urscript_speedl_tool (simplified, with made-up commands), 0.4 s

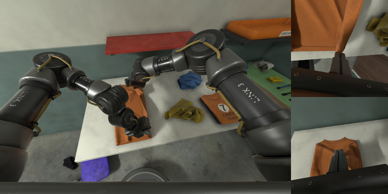R -89 469 549, -25 66 71, 94 0 33, 1. L 7 524 217, 46 88 9, 86 -47 18, 3. Base. Head 0 49. Camera 1393, 0 75 66, 100 0 0

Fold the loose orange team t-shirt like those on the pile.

right: speedl(in_tool([-0.036, -0.113, 0.060, 0.27, -0.17, -0.25]), a=5)
right: rq_move(252)
left: speedl(in_tool([0.000, -0.066, -0.005, -0.11, 0.00, 0.00]), a=5)
left: rq_move(251)
set_base([0.000, 0.000, 0.000])
set_head([0.00, 0.00])
